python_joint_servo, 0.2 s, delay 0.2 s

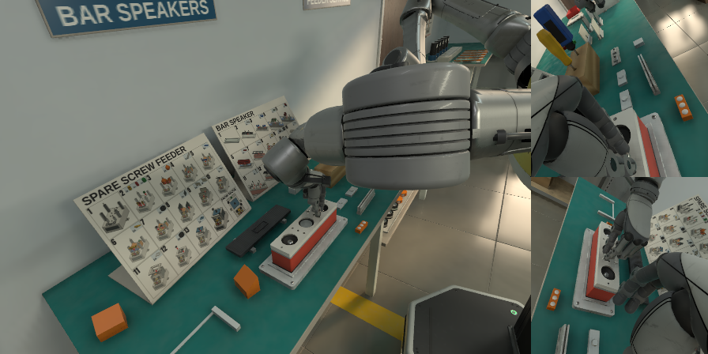R joints 113 61 -120 144 36 -32 81, 454 -38 209, 0 0 -100, 56 83 0, 70, tips 11 7 134, 26 94 135, 7 94 135, -11 44 72. L joints 86 68 -96 112 130 -40 -53, 547 181 105, -8 -4 -100, 1 100 -4, 0, tips 17 -40 135, 18 -61 136, 7 -48 74, -11 -44 66. Torso joints 647. Base. Camera 354 772 565, 44 -75 -49, -89 -45 -11
right.servo_j([1.973, 1.059, -2.103, 2.517, 0.626, -0.558, 1.410])
right.gripper.move(0.070)
right.move_thumb(0.011, 0.007, 0.134)
right.move_index(0.026, 0.094, 0.135)
right.move_middle(0.007, 0.094, 0.135)
right.move_ring(-0.011, 0.044, 0.072)
left.servo_j([1.500, 1.187, -1.675, 1.953, 2.263, -0.699, -0.923])
left.gripper.move(0.000)
left.move_thumb(0.017, -0.040, 0.135)
left.move_index(0.018, -0.061, 0.136)
left.move_middle(0.007, -0.048, 0.074)
left.move_ring(-0.011, -0.044, 0.066)
torso.move(0.647)
base.move(0.000, 0.000, 0.000)

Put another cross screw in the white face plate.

right.gripper.move(0.071)
right.move_thumb(0.012, 0.007, 0.134)
right.move_ring(-0.011, 0.044, 0.071)
left.servo_j([1.497, 1.175, -1.682, 1.945, 2.253, -0.700, -0.916])
left.move_thumb(0.016, -0.046, 0.133)
left.move_index(0.018, -0.055, 0.134)
left.move_middle(0.007, -0.047, 0.074)
left.move_ring(-0.011, -0.045, 0.065)
